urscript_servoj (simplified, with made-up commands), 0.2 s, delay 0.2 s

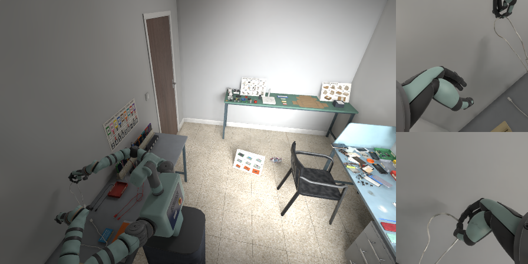R joints 99 43 -65 88 65 -72 104, 655 -7 1157, 39 35 -85, 92 -7 39, 0, tips 15 32 91, 17 44 92, 5 37 55. L joints 91 90 -60 131 84 -84 96, 501 244 1145, 34 0 -94, -94 -1 -34, 28, tips 13 -19 104, 18 -60 105, 4 -60 106. Torso joints 235. Base. Camera -353 693 2147, 18 -81 -55, -98 -21 -1
right: servoj([1.7218, 0.7582, -1.1381, 1.5403, 1.1353, -1.2652, 1.8151])
right: rq_move(255)
right: set_thumb([0.015, 0.032, 0.091])
right: set_index([0.017, 0.044, 0.092])
right: set_middle([0.005, 0.037, 0.055])
left: servoj([1.5921, 1.5771, -1.0504, 2.2817, 1.4656, -1.4581, 1.6715])
left: rq_move(167)
left: set_thumb([0.013, -0.019, 0.104])
left: set_index([0.018, -0.060, 0.105])
left: set_middle([0.004, -0.060, 0.106])
set_torso([0.235])
set_base([0.000, 0.000, 0.0000])

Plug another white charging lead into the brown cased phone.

right: servoj([1.8601, 0.7487, -1.0862, 1.4138, 1.3188, -1.3293, 1.6946])
right: rq_move(253)
right: set_thumb([0.016, 0.036, 0.089])
right: set_index([0.017, 0.040, 0.090])
right: set_middle([0.005, 0.037, 0.054])
left: servoj([1.5914, 1.5769, -1.0506, 2.2814, 1.4645, -1.4575, 1.6713])
left: set_thumb([0.012, -0.019, 0.104])
set_base([0.000, 0.000, 0.0001])
